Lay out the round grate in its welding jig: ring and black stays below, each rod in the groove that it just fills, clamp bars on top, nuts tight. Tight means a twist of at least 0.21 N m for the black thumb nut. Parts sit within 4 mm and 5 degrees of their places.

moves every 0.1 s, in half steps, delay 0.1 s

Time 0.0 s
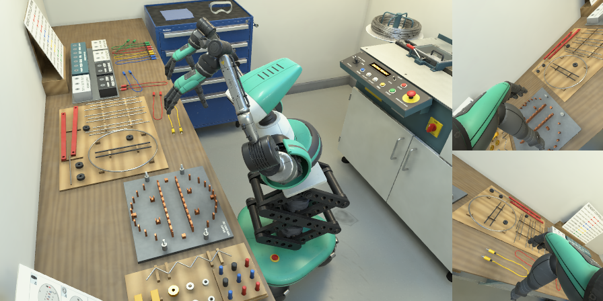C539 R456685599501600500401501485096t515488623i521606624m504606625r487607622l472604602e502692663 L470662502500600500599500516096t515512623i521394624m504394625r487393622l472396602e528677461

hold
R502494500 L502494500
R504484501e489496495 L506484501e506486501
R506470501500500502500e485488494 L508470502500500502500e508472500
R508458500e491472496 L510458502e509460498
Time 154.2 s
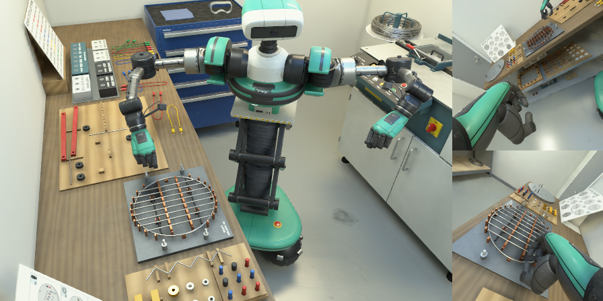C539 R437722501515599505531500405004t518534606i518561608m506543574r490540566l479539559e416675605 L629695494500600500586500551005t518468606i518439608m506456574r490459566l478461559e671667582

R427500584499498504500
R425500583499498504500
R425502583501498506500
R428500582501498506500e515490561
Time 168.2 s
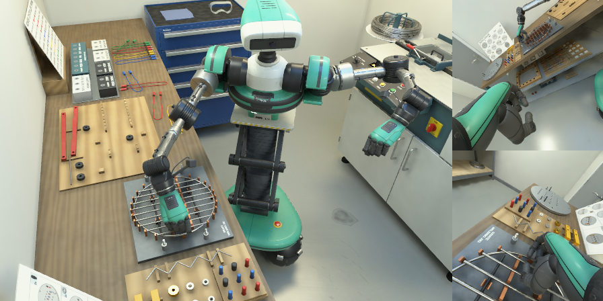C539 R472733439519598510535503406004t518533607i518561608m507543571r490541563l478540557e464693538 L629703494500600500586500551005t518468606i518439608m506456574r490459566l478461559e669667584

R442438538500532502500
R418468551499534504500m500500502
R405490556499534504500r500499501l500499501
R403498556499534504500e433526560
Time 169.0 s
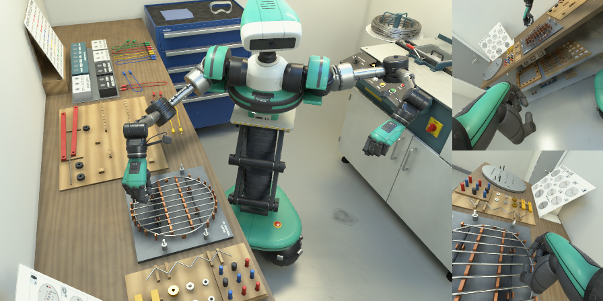C539 R434722460514599499483502401003t518534607i518561608m507543574r490540566l478539559e435705563 L629703494500600500586500551005t518468606i518439608m506456574r490459566l478461559e669667584

R403500556501534504500
R405500556501534502500
R405500556503534505500
R405498556503534505500
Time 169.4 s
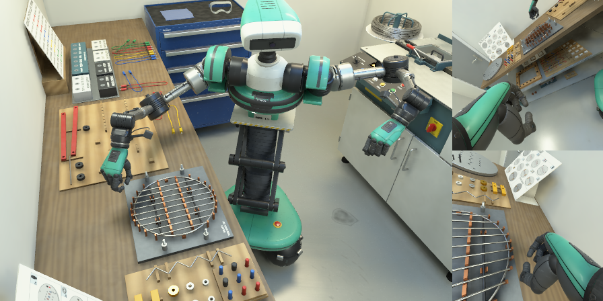C539 R416722471512599497462501408003t518534607i518561608m507543574r490540566l478539559e429705572 L629703494500600500586500551005t518468606i518439608m506456574r490459566l478461559e669667584

R403498556503534505500
R403500554503534505500e477484544
R405500554503534505500
R403500556503534505500
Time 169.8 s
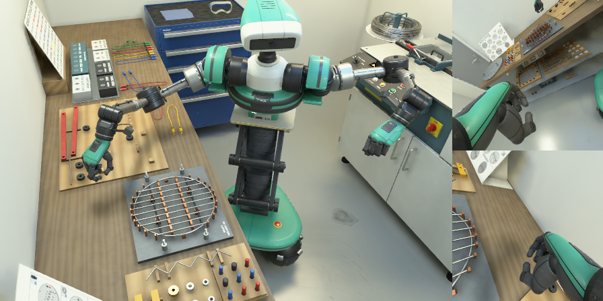C539 R395722483507600496440501420003t518534607i518561608m507543574r490540566l478539559e424703581 L629703494500600500586500551005t518468606i518439608m506456574r490459566l478461559e669667584

R403500556503534503500
R405500556503534503500
R405500554503534505500
R405504554503534505500
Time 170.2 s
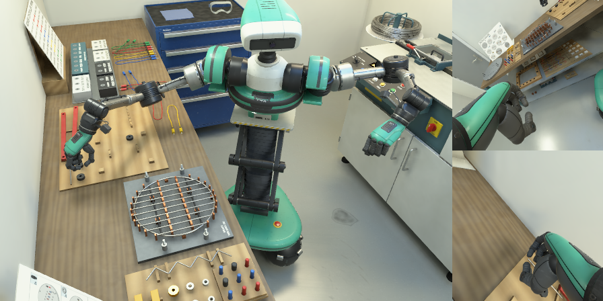C539 R371722496503600497419501441003t518534607i518561608m507543574r490540566l478539559e421699587 L629703494500600500586500551005t518468606i518439608m506456574r490459566l478461559e669667584

R410514551503532503500
R417526547503530503500
R439528535503524503500
R460526522503518503500
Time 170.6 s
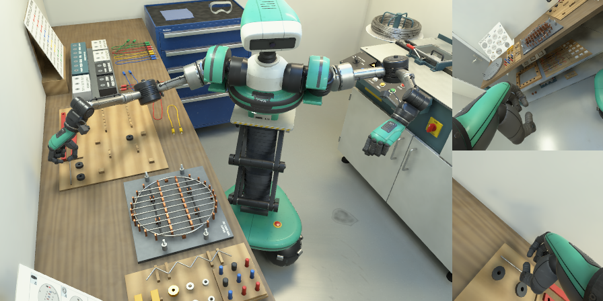C539 R354727506502600499409501459003t518534607i518561608m507543574r490540566l478539559e420698586 L629703494500600500586500551005t518468606i518439608m506456574r490459566l478461559e669667584

R477518511501510502500
R486512507501506502500
R493506504
R495504503
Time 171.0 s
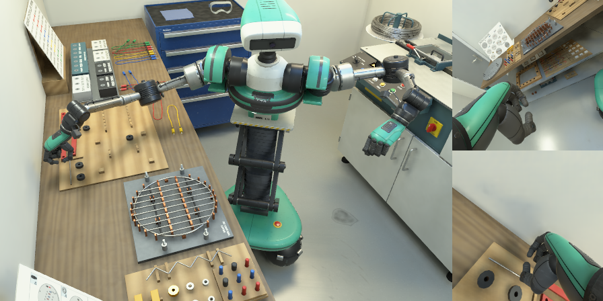C539 R350730508500600500406500465003t518534607i518561608m507543574r490540566l478539559e421698585 L629703494500600500586500551005t518468606i518439608m506456574r490459566l478461559e669667584

hold
hold
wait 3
R511508498493500496500
R519518498483500494500
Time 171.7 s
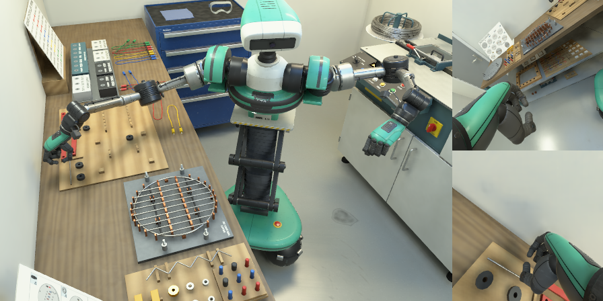C539 R350730508500600500406500465003t518534607i518561608m507543574r490540566l478539559e421698586 L629703494500600500586500551005t518468606i518439608m506456574r490459566l478461559e669667584

R525530498475500492500
R527534498474500490500e493512558
R521534499479500491500
R508528500489500495500
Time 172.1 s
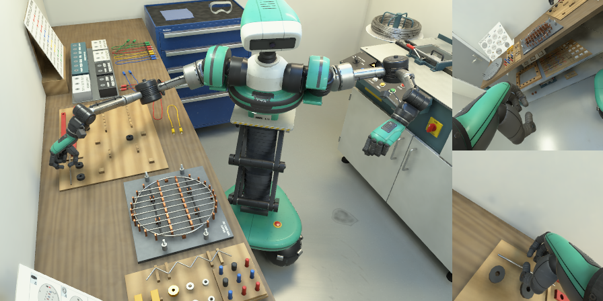C539 R355736507506599485406500465003t518534607i518561608m507543574r490540566l478539559e420701595 L629703494500600500586500551005t518468606i518439608m506456574r490459566l478461559e669667584

R502522499
R500514500
R502510500
R500506500
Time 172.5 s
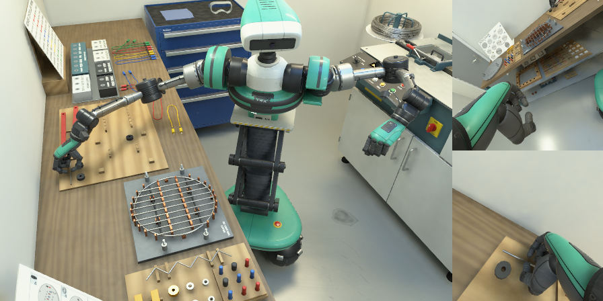C539 R357741507508598480406500465003t518534607i518561608m507543574r490540566l478539559e420703598 L629703494500600500586500551005t518468606i518439608m506456574r490459566l478461559e669667584

R500502500
hold
hold
R500502502
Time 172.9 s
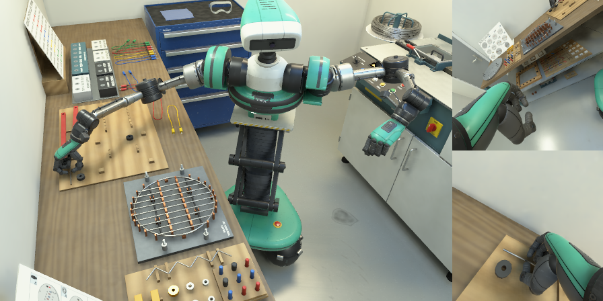C539 R357742507508598480406500465003t518534607i518561608m507543574r490540566l478539559e420703598 L629703494500600500586500551005t518468606i518439608m506456574r490459566l478461559e669667584

R500506502
R500510500
R500512500
R500510500
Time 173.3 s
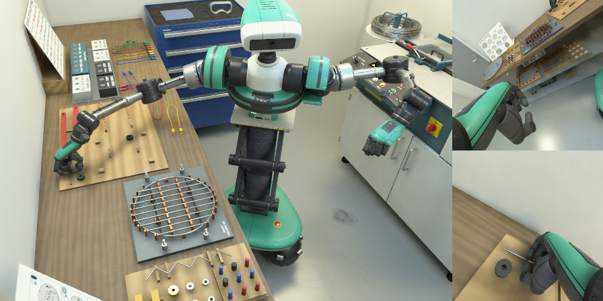C539 R357743507508598480406500465003t518534607i518561608m507543574r490540566l478539559e420703598 L629703494500600500586500551005t518468606i518439608m506456574r490459566l478461559e669667584

hold
R500500500t500499500
hold
hold
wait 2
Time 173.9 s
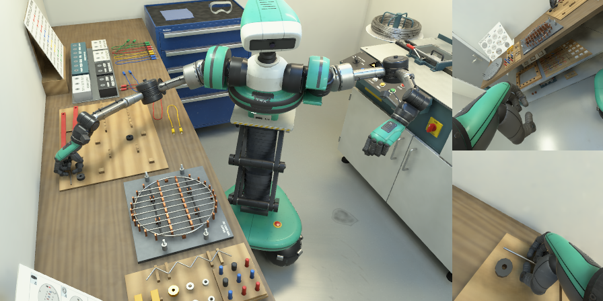C539 R357744507508598480406500465003t518533606i518561608m507543574r490540566l478539559e420704598 L629703494500600500586500551005t518468606i518439608m506456574r490459566l478461559e669667584

hold
R500496500
Rt500502501i501497500
R500496500t500505500i501495500
hold
Ri500495500
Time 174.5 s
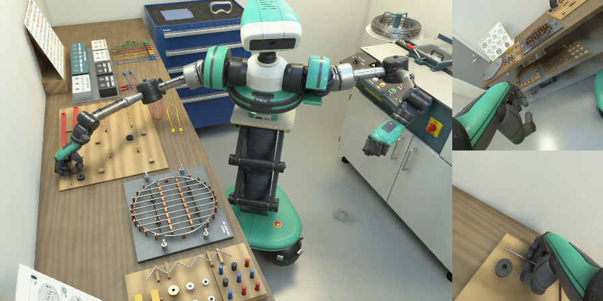C539 R357743507508598480406500465000t518537606i519557608m507543574r490540566l478539559e420704598 L629703494500600500586500551005t518468606i518439608m506456574r490459566l478461559e669667584

Ri500495500
Rt500501500i500495500
Rt500497499i500499499
Rt500500498i500498498m500500499r500500499l501501499
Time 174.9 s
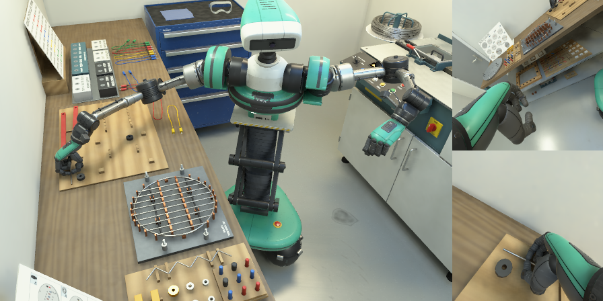C539 R357743507508598480406500465000t518538607i519553609m507543574r490540566l478539559e420704598 L629703494500600500586500551005t518468606i518439608m506456574r490459566l478461559e669667584

Rt501502497i501497497m500500497r500500497l501500497
Rt501504499i501496498
Rt500503500m500500497r500500497l500500497
Rm500500497r500500497l500500498
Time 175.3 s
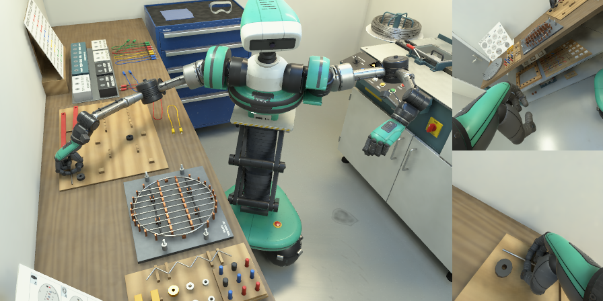C539 R357743507508598480406500465000t518537605i519552607m507543571r490540563l479539556e420704598 L629703494500600500586500551005t518468606i518439608m506456574r490459566l478461559e669667584

Rt500504499m500500497l501501498
R500498500i500496498m500500497r500500497l501501498
R500486500m500500497l501501498
R500466500
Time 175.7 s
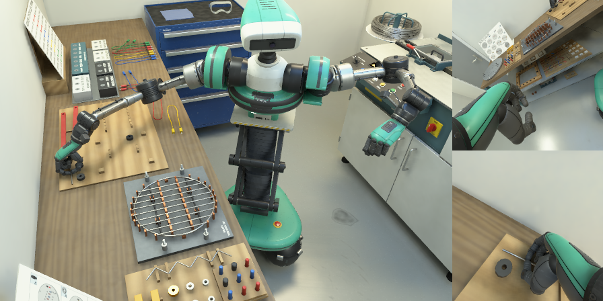C539 R357742507508598480406500465000t518537606i519552608m507543567r490540559l479540554e420703598 L629703494500600500586500551005t518468606i518439608m506456574r490459566l478461559e669667584

R500440500498488500500m500500497r500501498l500501498
R506422501500474502500t500503499m500501498
R523420499500466502500t500501499i500498499m500501499r500502499l500501500
R546432496500464502500m500501502r499501501l500500501
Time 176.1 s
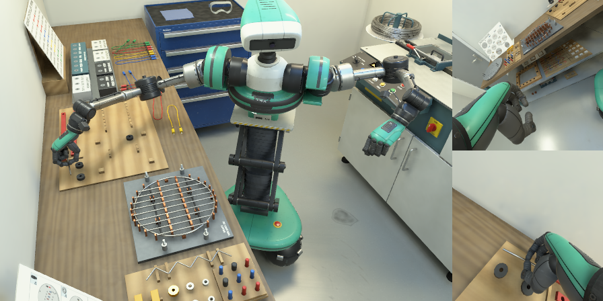C539 R358729507509598480411499454000t518537606i519552608m507544564r490541558l479541552e419700599 L629703494500600500586500551005t518468606i518439608m506456574r490459566l478461559e669667584

R567458493498464501500l500500502
R582482492498464501500t500503499i500497498m500500503r500500502l500499502
R588494492498464501500i501497498
R589498490498462500500i501496498m499500500
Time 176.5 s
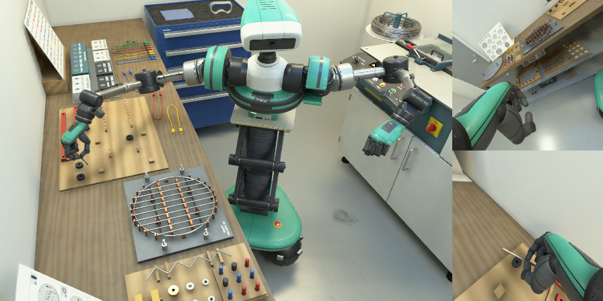C539 R372722505512598482427497432000t517537606i519552608m507544567r490541559l478541554e417696605 L629703494500600500586500551005t518468606i518439608m506456574r490459566l478461559e669667584

R589500490498462500500t501504499r500501499l500500499e498488524
R591502490498462500500t501504498i501495497m500500498r500501498l500501498
R591502490498464500500m500500498
R591502490498464500500m500500498r499501498l500501498
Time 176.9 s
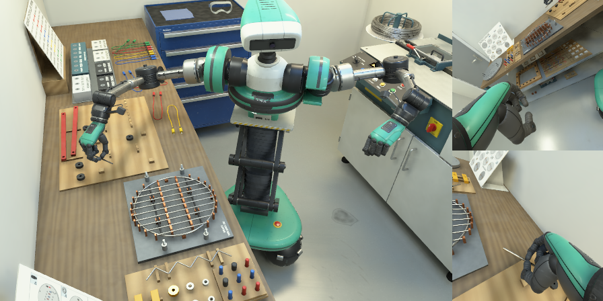C539 R392722503516598485448495415000t518537606i519552608m506544566r490542559l478541553e417694611 L629703494500600500586500551005t518468606i518439608m506456574r490459566l478461559e669667584

R591502490498462500500
R589500490498462500500
R589500490498464500500
R589500490498464500500
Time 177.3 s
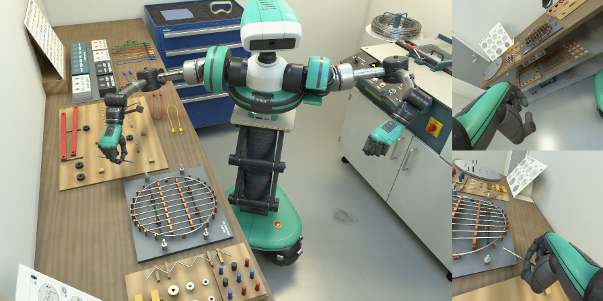C539 R411722501519597488473494404000t518537606i520552608m506544564r489543557l478541552e418697612 L629703494500600500586500551005t518468606i518439608m506456574r490459566l478461559e669667584

R588500492498464500500t500504498
R588500492498464500500
R589504490498464500500
R587510489496464499500i500496498
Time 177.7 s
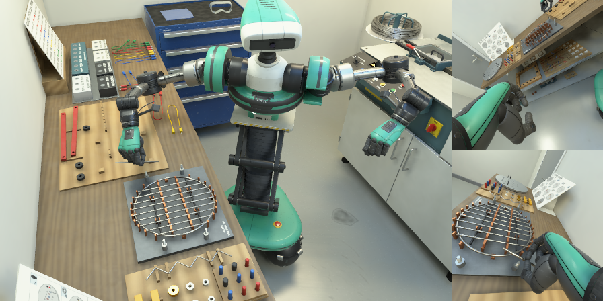C539 R433722499522597493503492400000t518537606i520552608m506544564r489543557l478541552e419701607 L629703494500600500586500551005t518468606i518439608m506456574r490459566l478461559e669667584

R582520490497464497500
R576528493499466498500t500502499i500497499m500500501r500499501l501499501
R557528493498474500500m500500502r500499502l501499502
R538524494498482500500i501497498m500500503
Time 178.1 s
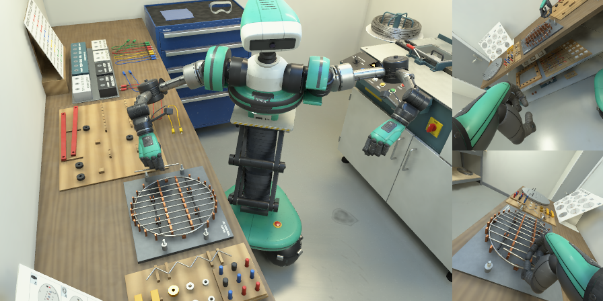C539 R447727498524597497525491404000t517537606i519552608m506544565r490542558l478541552e420706602 L629703494500600500586500551005t518468606i518439608m506456574r490459566l478461559e669667584

R523518497498488500500r500499502l500500502
R515512499500492498500
R508508500
R504504499500500500500
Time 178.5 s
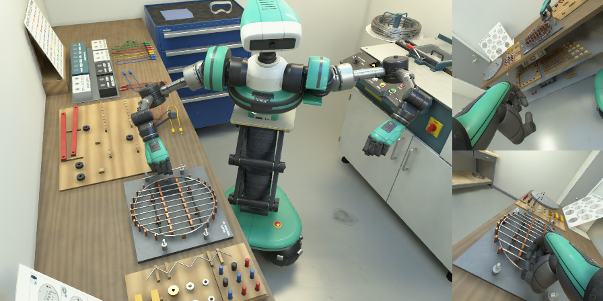C539 R452730497524597498533490406000t518537606i520552608m506544567r490541560l478541554e422710600 L629703494500600500586500551005t518468606i518439608m506456574r490459566l478461559e669667584

R502502500
hold
hold
hold
hold
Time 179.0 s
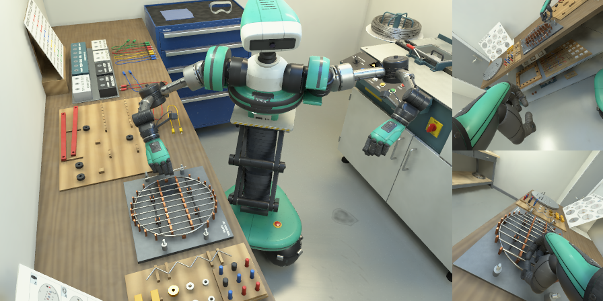C539 R453731497524597498532490406000t518537606i520552608m506544567r490541560l478541554e422710600 L629703494500600500586500551005t518468606i518439608m506456574r490459566l478461559e669667584

R500500498
R503502495500502502500
R506504493497502505500
R506504491497502505500
R506504491499502506500
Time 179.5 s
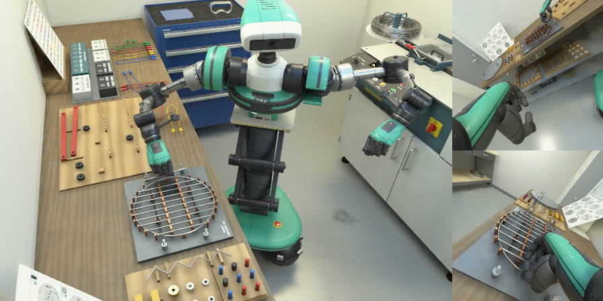C539 R453731496522598497532490406000t518537606i520552608m506544567r490541560l478541554e422710599 L629703494500600500586500551005t518468606i518439608m506456574r490459566l478461559e669667584

R504504491499502504500
R503506495497502503500
R502510499497502503500
R500512500499502504500
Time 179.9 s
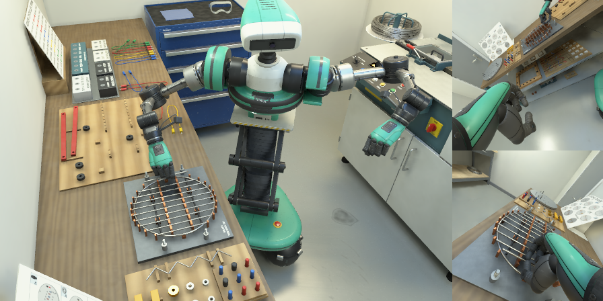C539 R454733494519598495531489405000t518537606i520552608m506544567r490541560l478541554e423711598 L629703494500600500586500551005t518468606i518439608m506456574r490459566l478461559e669667584

R500510498499500504500
R502510499499500504500
R502512499
R500512500500502502500
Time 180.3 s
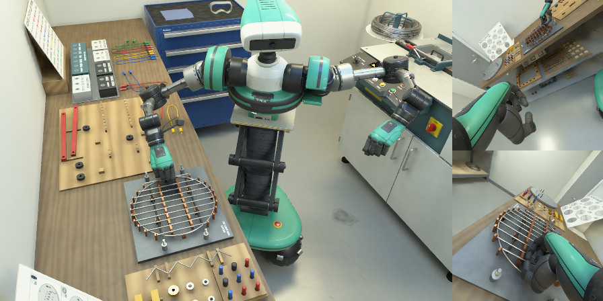C539 R454736494516599494530490405000t518537606i520552608m506544567r490541560l478541554e423712599 L629703494500600500586500551005t518468606i518439608m506456574r490459566l478461559e669667584

R500508500
R500506500
R500504500
hold
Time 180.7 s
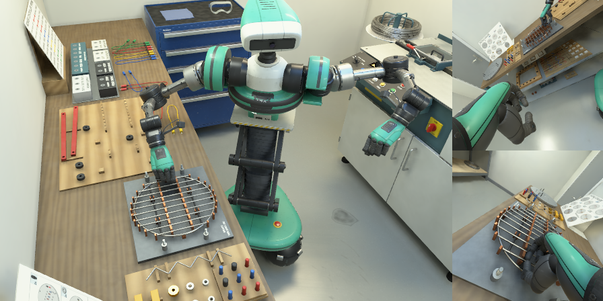C539 R454737494516599494530490405000t518537606i520552608m506544567r490541560l478541554e423712599 L629703494500600500586500551005t518468606i518439608m506456574r490459566l478461559e669667584

hold
Rt501503499m500500501
Rt500501499i500499499
Rt500499500i500501500m500500499
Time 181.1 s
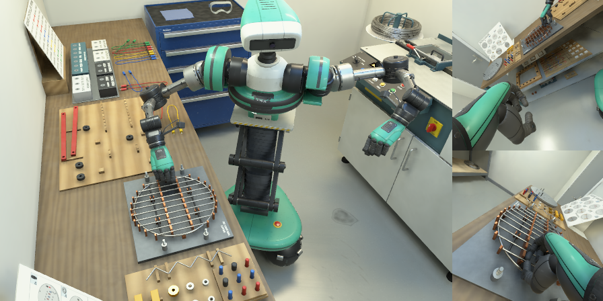C539 R454738494516599494530490405000t518537606i520552608m506544568r490541560l478541554e423712599 L629703494500600500586500551005t518468606i518439608m506456574r490459566l478461559e669667584

Rm500500499
Rt500498500i500502500
Rt500497500i500503500
Rt500495500i499507500m500500502r500500501l500500501
